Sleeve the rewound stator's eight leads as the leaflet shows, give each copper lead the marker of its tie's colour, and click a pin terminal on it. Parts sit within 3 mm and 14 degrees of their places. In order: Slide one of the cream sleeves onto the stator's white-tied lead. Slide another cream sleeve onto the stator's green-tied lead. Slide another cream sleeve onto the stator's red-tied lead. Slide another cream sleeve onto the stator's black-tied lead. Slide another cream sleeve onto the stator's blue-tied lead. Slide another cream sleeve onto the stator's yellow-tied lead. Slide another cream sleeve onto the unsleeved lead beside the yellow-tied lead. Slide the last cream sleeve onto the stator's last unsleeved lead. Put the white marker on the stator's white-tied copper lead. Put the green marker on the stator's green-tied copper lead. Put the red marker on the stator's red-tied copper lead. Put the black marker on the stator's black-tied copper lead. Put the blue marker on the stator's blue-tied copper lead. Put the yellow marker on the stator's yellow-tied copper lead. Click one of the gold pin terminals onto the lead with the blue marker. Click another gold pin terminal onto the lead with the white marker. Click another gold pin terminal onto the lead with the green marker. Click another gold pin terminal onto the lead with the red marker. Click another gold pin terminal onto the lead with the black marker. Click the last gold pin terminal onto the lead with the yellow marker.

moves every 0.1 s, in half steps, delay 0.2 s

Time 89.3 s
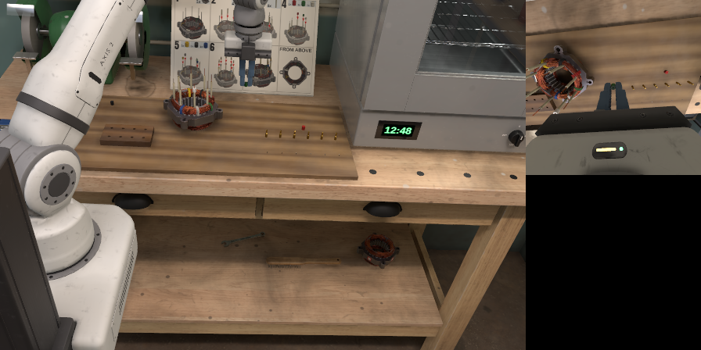C539 R499661536499600502600501504008e458558465

R429464474
R445476481
R469494489
R486506497
R497510499
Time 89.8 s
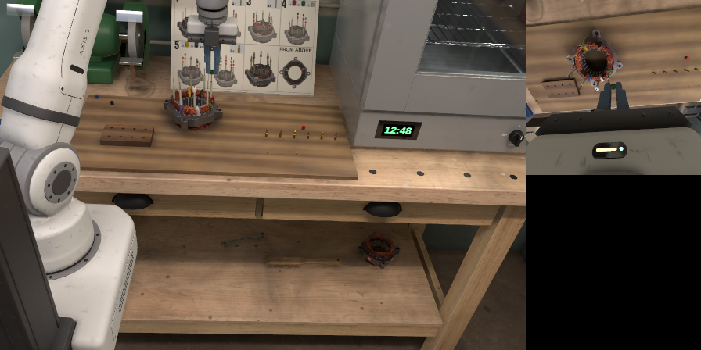C539 R480651530499600502600501504008e446546456

R500506500
hold
hold
hold
hold
R500500500
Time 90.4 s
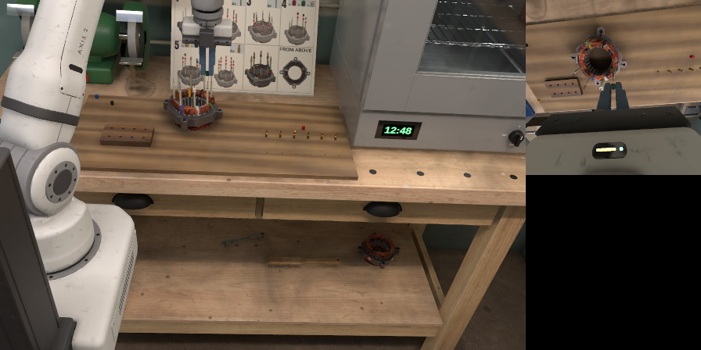C539 R478652529499600502600501504008e445546456

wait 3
R502502499
R502508499
R501512497
R499512498
R500510500
R500510500
R500510500
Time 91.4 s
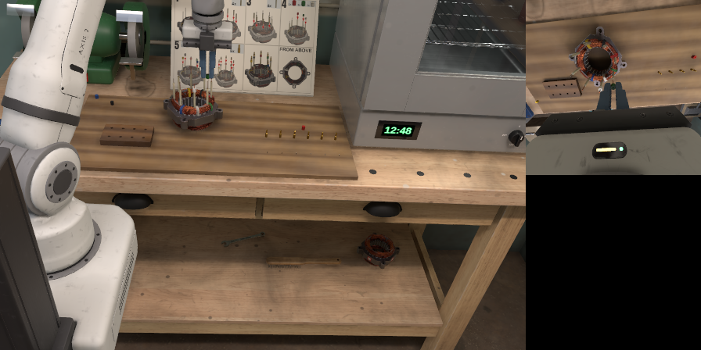C539 R478654529499600502600501504008e446547456

R500510500
R500510500
R500510500
R500510500
R500510500
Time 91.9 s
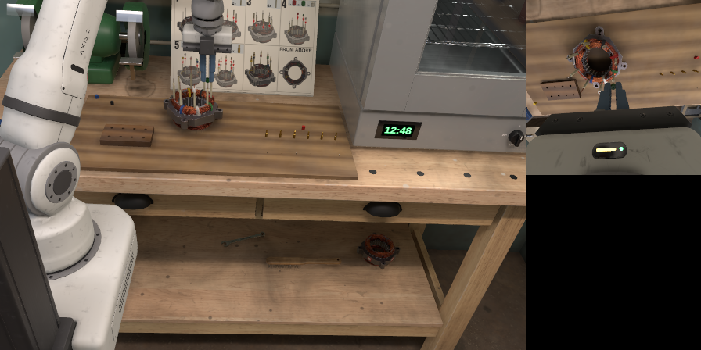C539 R478657529499600502600501504008e446547457

R500512500
R500512500
R500510500
R500508500500500500514
R499506498500500500510
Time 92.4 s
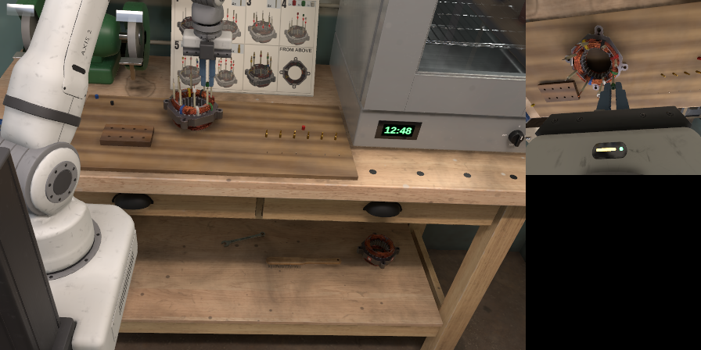C539 R478660529499600502600501504008e447549459

hold
hold
hold
hold
R500498500
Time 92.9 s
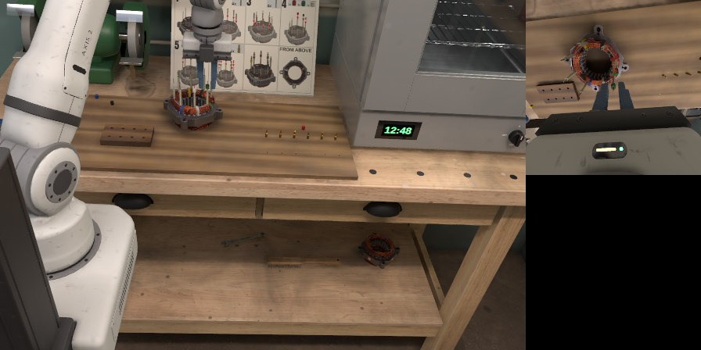C539 R478661529499600502600501504018e447549459

R502488499
R503474501
R507456500
R517448501
R544460503
R570482505
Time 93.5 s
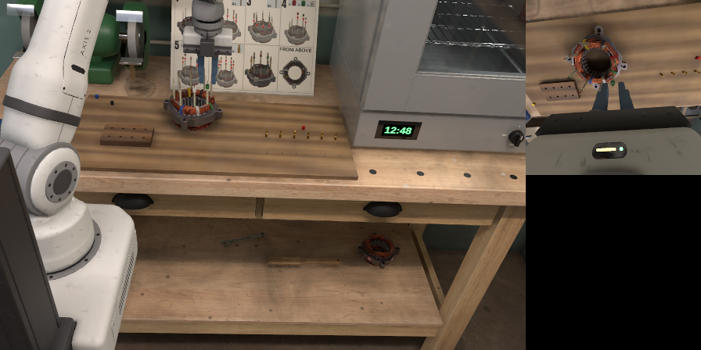C539 R479655529499600502600501504018e446547456

R591508509
R600526508
R601538507
R599544506
R597550507
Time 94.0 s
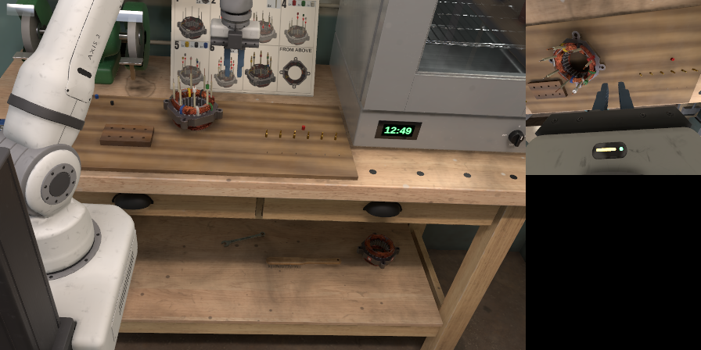C539 R496653530498600502600502504018e455552459

R594552506
R592554508
R590556507
R589560505
R584562506
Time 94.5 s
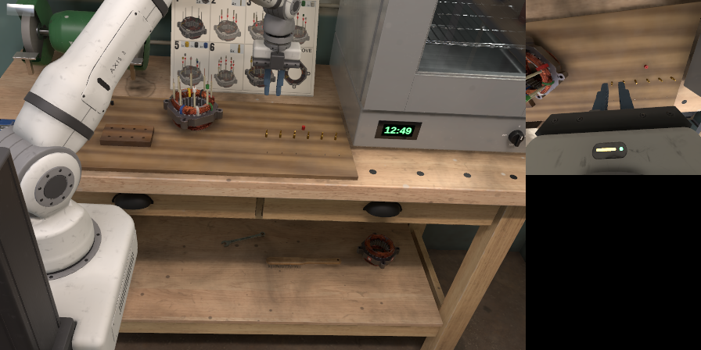C539 R521666532498600501600502504018e470566465

R570560505
R553552504
R530538502
R513526501
R503514501
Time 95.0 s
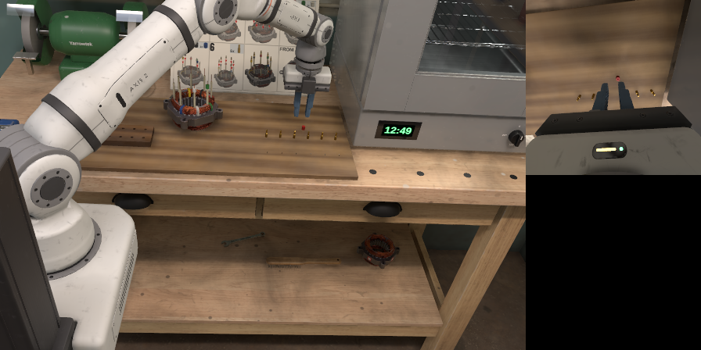C539 R541682533498600501600502504018e484587470

R500508500
hold
hold
hold
R499502498
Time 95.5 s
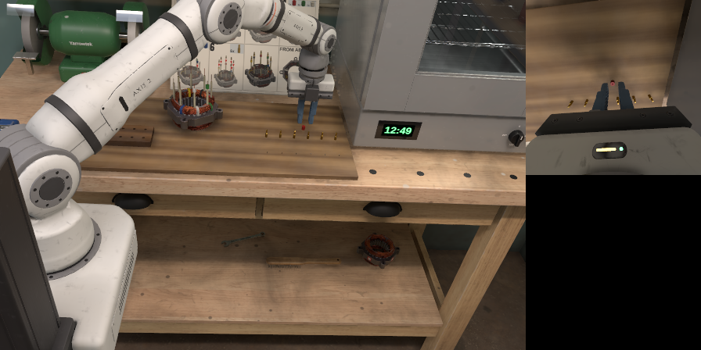C539 R542685533499600502600501504018e484588470

R499508498
R496516498
R497522499
R499522498500500500482
hold
hold
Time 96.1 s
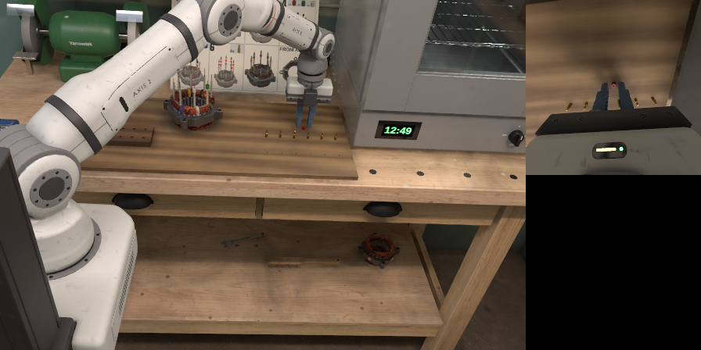C539 R541689533499600502600501504018e484589471

R500500500
hold
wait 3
R498498501
R497488499
R491474501
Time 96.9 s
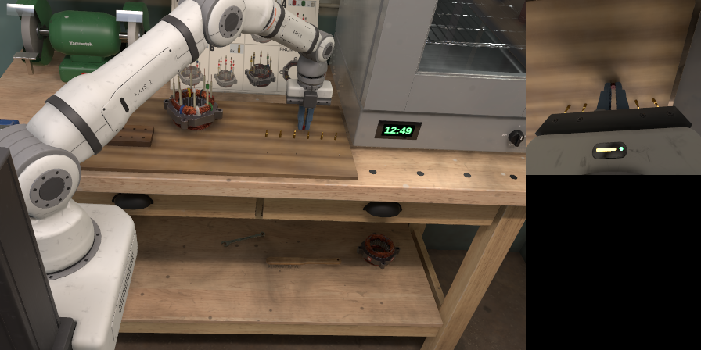C539 R541689533499600502600501504008e484589471

R471454502
R446442504
R425436505
R413436505
R410438508
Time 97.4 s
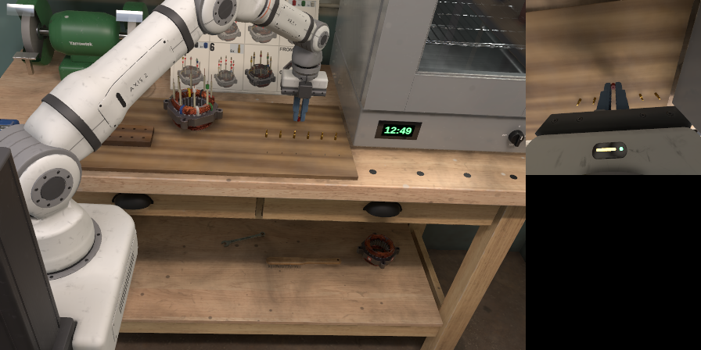C539 R536681533499600502600501504008e480582470

R407440507
R404444506
R404446506
R403448507
R403450507
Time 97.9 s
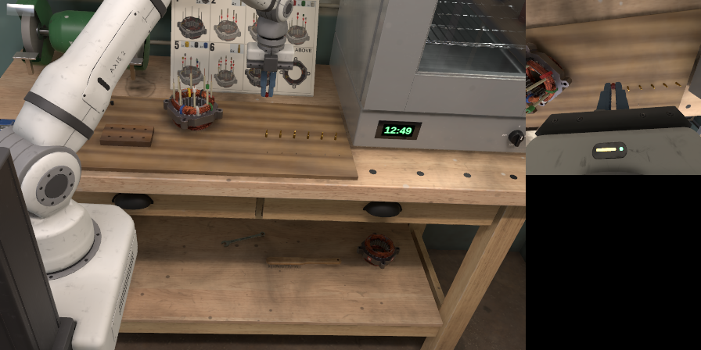C539 R510665536499600502600501504008e463562466

R403452507
R407456507
R423464506
R441476504
R466492503
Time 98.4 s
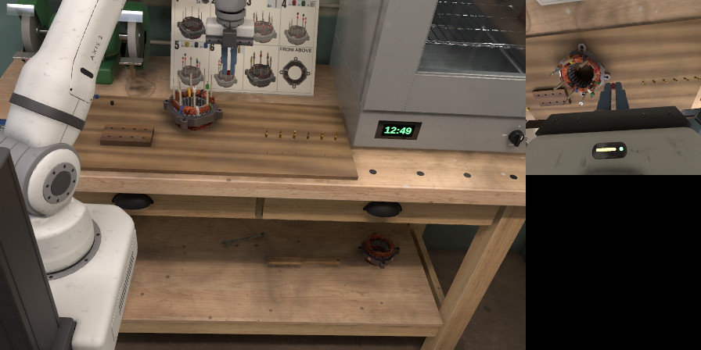C539 R488654538499600502600501504008e451553462

R484506501
R496508500
R500506500
hold
hold
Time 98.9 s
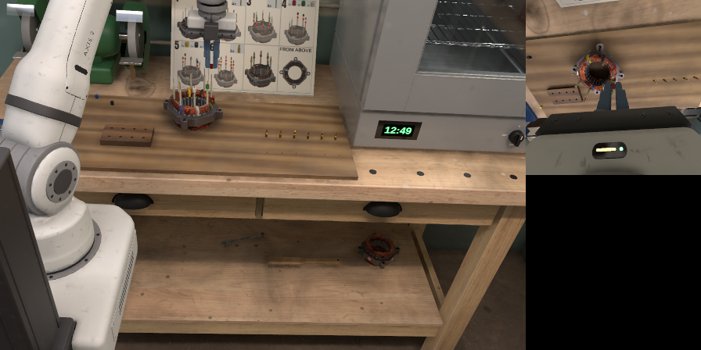C539 R480652538499600501600501504008e447551462

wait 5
R500500500
R500504500
R499510498
R499512498
R499512498
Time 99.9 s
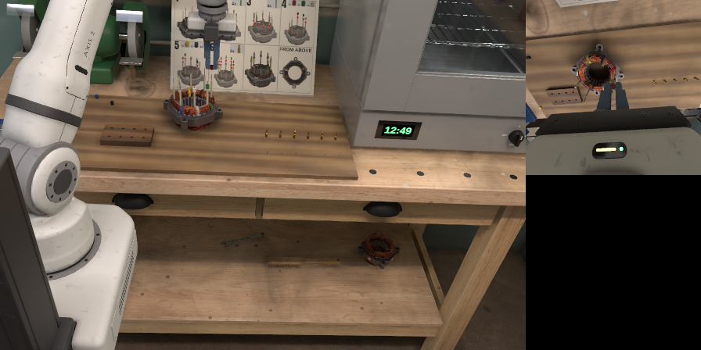C539 R480653538499600502600501504008e447551462

R500512500
R500512500
R500510500
R500510500
R500510500
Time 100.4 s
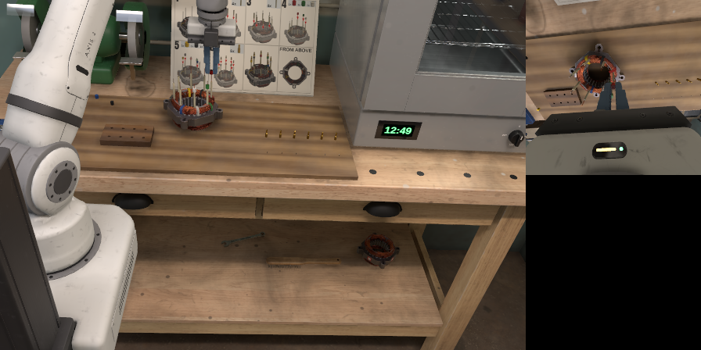C539 R480656538499600502600501504008e448552463

R500510500
R500510500
R500510500
R500512500
R500512500
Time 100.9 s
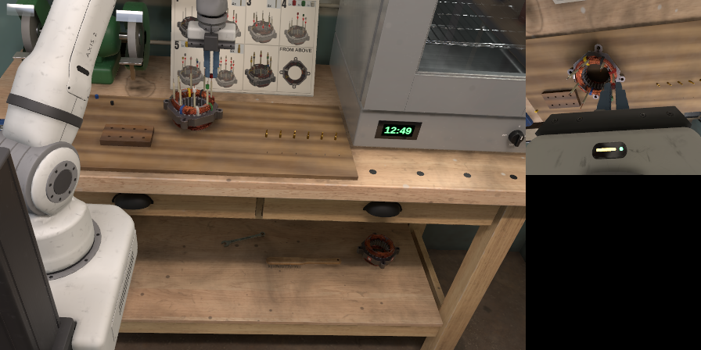C539 R480658538499600502600501504008e448553464

R500510500
R500508500500500500515
R500506500500500500511
hold
hold
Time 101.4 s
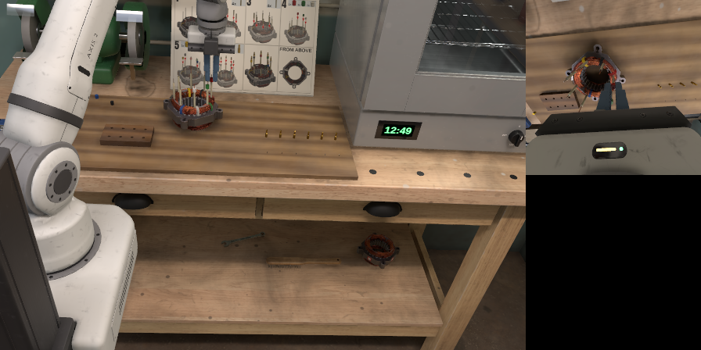C539 R480661538499600501600501504012e448554465

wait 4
R500496500
R500484500
R497470499
R491448501
R478436502
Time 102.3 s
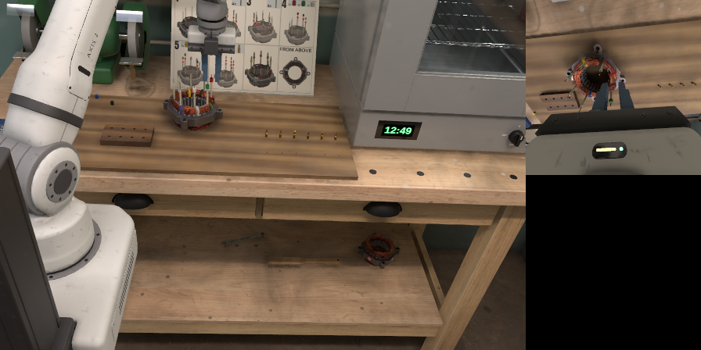C539 R480660538499600501600501504019e448554464

R448444507
R419468511
R401496516
R394516515
R394532515
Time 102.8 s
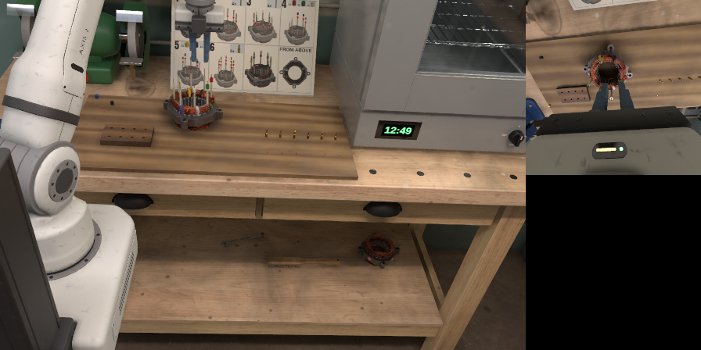C539 R470648540499600502600501504019e442549460

R394540515
R396546516
R399550517
R403558515
R406562512
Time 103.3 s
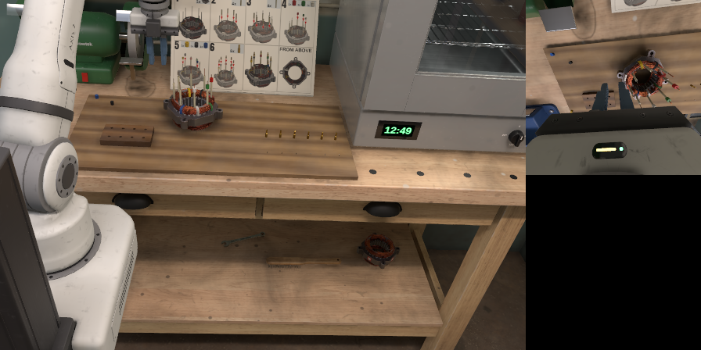C539 R444656544499600501600501504019e431550465

R409566513
R416570513
R431572511
R449570506
R472552504
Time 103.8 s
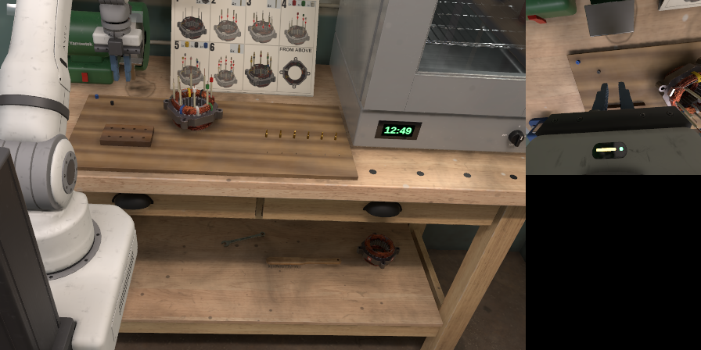C539 R420672548499600501600501504019e421557473

R488536500
R500518500
R502510499
hold
hold
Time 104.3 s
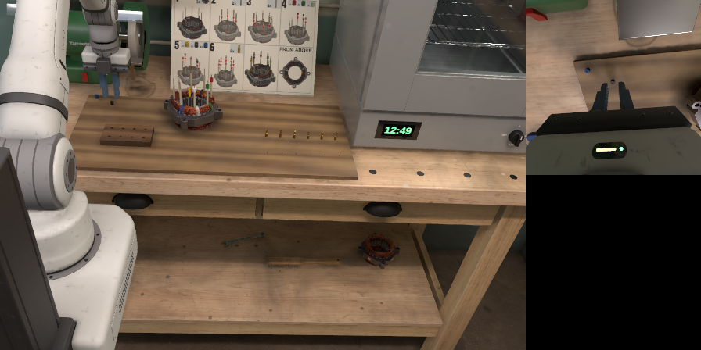C539 R413684549499600501600501504019e417563479

hold
R500500500
R499508498
R497518499
R497524499
R497520499500500500482
R499512498
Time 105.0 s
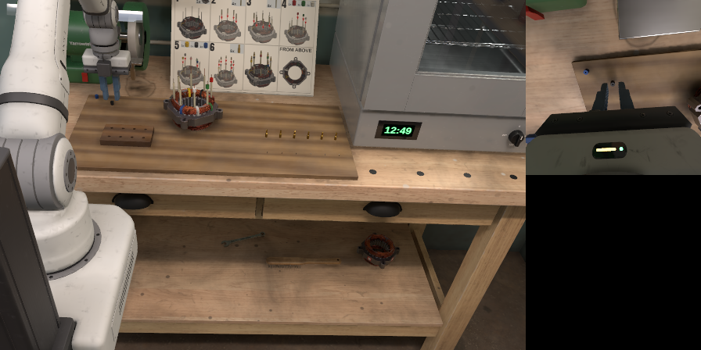C539 R413686549499600502600501504019e417564480

hold
hold
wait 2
R500498500
R502486499
R506470498
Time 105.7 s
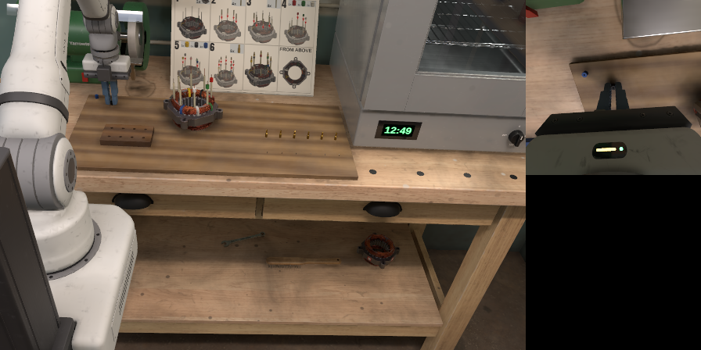C539 R412689549499600502600501504008e417566481

R521446499
R539430499
R563420498
R578424496
R588430496
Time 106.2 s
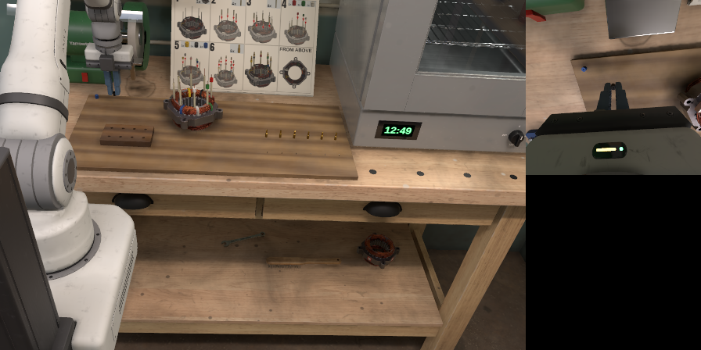C539 R418678549498600502600502504008e421559475

R593436498
R598442497
R599446496
R601452495
R604454496
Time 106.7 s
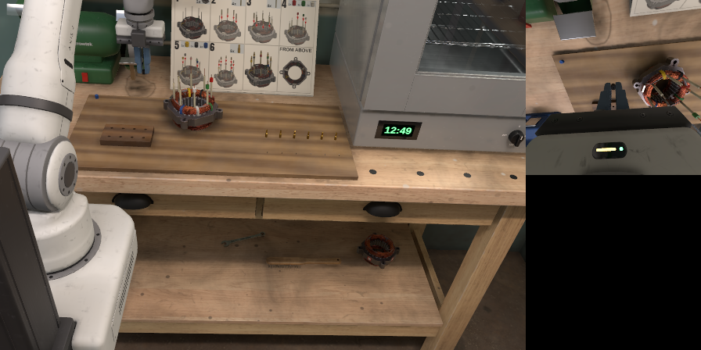C539 R441661548498600502600502504008e432553468

R605458497
R602466497
R589478495
R573490496
R544502498
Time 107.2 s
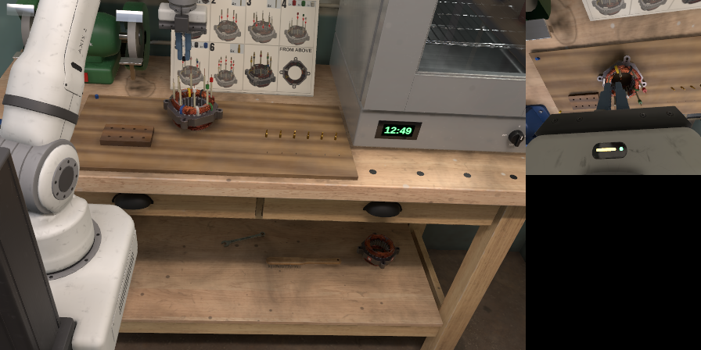C539 R465651546498600502600502504008e441552466

R521512499
R504514500
R500510500
hold
hold
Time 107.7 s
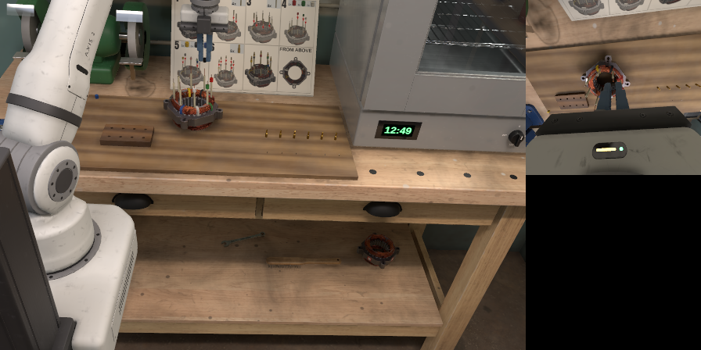C539 R475652546498600501600501504008e446554466

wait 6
R500504500
R502508499
R502512499
R500512500
R500512500
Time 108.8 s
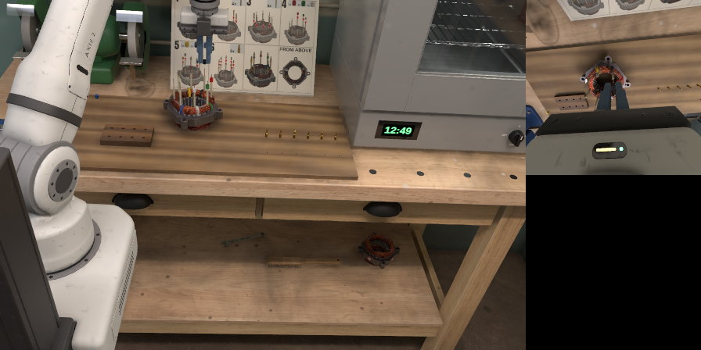C539 R475653546499600501600501504008e446555467

R499512498
R499510498
R500508500
R500508500
R500510500
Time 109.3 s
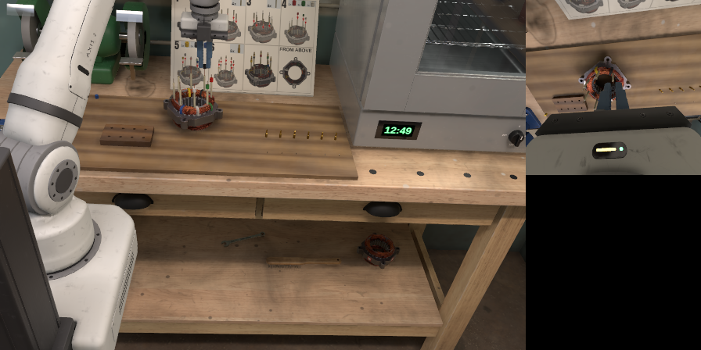C539 R475656546499600501600501504008e446555467

R500512500
R500512500
R500512500
R500510500
R500510500
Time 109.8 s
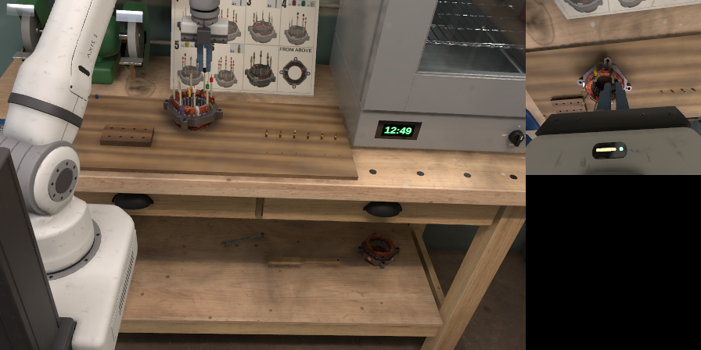C539 R475659546499600501600501504008e446556468

R500508500502500499515
R500504500502500499510
hold
hold
hold
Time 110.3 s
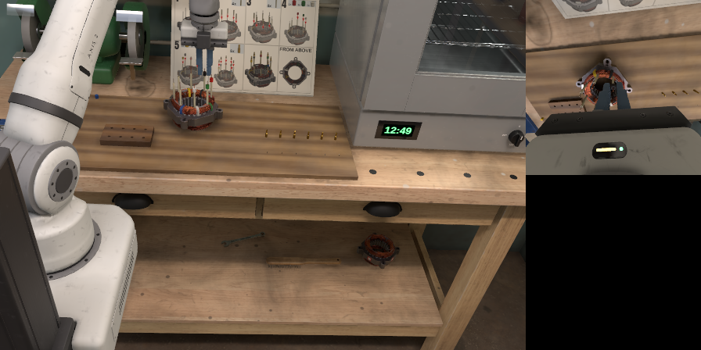C539 R475661546499600502600501504018e446557469

hold
R501496497
R502486499
R497470499
R489454502
R472448504
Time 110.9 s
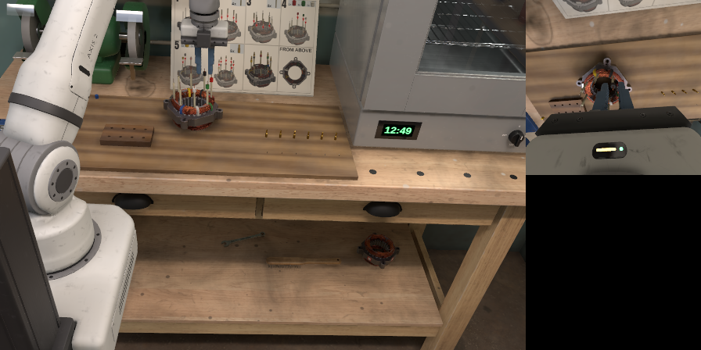C539 R475658546499600502600501504018e446556468

R440464507
R412488511
R394512513
R391526515
R392536512
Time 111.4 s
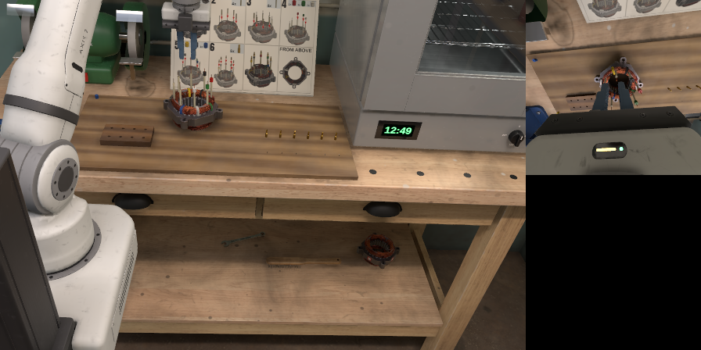C539 R462652548499600502600501504018e440552466

R393540514
R394544513
R394548513
R397552513
R399554512
